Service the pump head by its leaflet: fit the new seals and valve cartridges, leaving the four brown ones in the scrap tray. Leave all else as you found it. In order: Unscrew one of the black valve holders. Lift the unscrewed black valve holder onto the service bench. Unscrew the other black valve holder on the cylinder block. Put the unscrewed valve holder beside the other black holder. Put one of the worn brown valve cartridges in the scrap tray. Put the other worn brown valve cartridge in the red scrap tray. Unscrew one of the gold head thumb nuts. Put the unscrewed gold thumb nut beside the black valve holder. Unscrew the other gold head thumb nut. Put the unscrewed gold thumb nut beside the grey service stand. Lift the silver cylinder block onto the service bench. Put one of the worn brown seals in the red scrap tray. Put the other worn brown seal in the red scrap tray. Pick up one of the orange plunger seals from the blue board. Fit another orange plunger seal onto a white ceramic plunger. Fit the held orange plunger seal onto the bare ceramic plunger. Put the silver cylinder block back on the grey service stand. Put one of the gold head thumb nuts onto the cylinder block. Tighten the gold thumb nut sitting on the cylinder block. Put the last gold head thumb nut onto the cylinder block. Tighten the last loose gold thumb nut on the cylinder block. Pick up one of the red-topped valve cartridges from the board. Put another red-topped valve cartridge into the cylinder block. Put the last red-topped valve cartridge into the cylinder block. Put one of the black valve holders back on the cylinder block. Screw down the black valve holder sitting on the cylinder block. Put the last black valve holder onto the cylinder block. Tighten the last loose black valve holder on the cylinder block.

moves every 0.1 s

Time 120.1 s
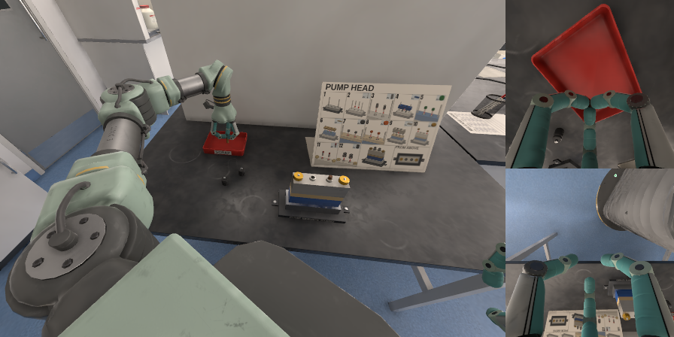C546 R586576259500600500420501560041t500471646i524514646m476514646e635545218 L473614403500600500511500599005t500511632i509495632m490494633e427554350 E537546

L502514500
L501515499t500499499i498500499m503503497
L500514498
L500510498
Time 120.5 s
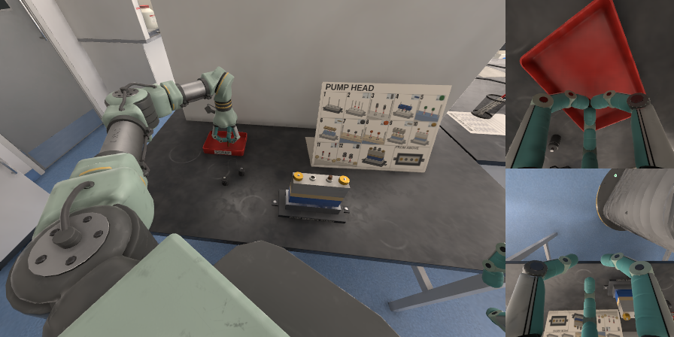C546 R586576259500600500420501560041t500471646i524514646m476514646e635545218 L474620404500600500511500599005t500511632i508495632m490494633e427556350 E537546

L500508498
hold
hold
hold
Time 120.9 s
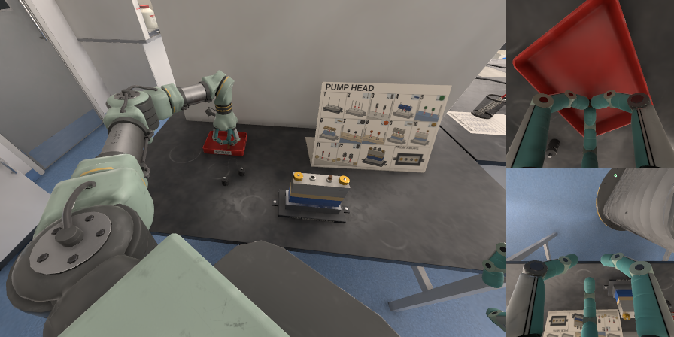C546 R586576259500600500420501560041t500471646i524514646m476514646e635545218 L474622404500600500511500599005t500511632i508494632m490495633e427558350 E537546

Li499500499m502502498
Lt500499500i499500500m501501500
Lt500501500i501500500m499500500
Lt500503500i502499500m498499500
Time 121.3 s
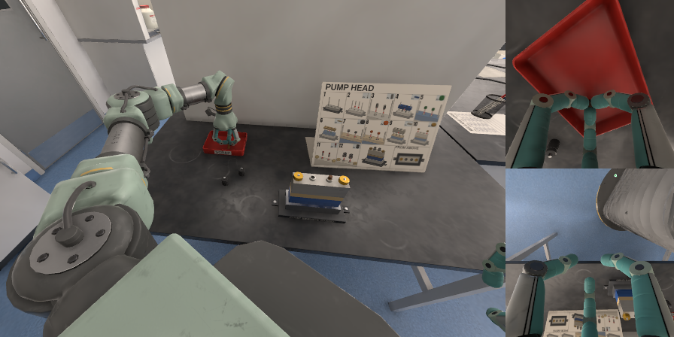C546 R586576259500600500420501560041t500471646i524514646m476514646e635545218 L474622404500600500511500599006t500511632i508494632m490495633e427558350 E537546

Lt500504500i504498500m497498500
Lt500505500i504497500m496497500
Lt500512501i511494501m490494500
Lt500515502i515492501m486492500
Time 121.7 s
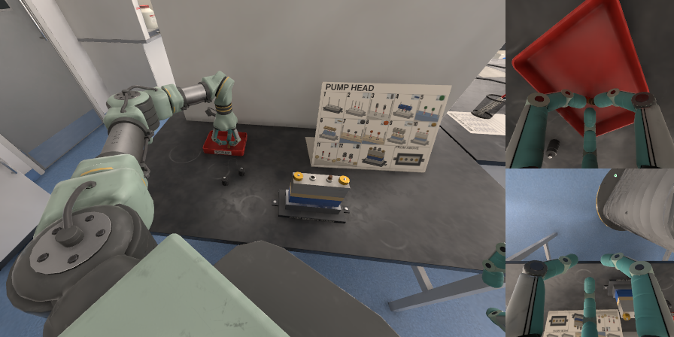C546 R586576259500600499420501560041t500471646i524514646m476514646e635545218 L474622404500600500511500599017t500518632i513492632m485492632e427558350 E537546

hold
Lt500507500
Lm497498500
hold
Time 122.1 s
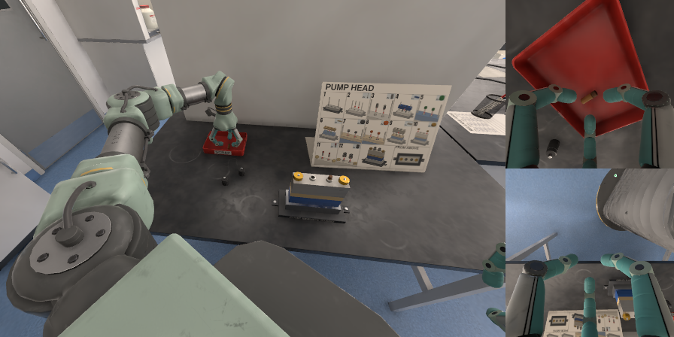C546 R586576259500600500420501560041t500471646i524514646m476514646e635545218 L474622404500600500511500599043t500530633i525485633m474485633e427558350 E537546

hold
L500496499
L501494499
L501491499
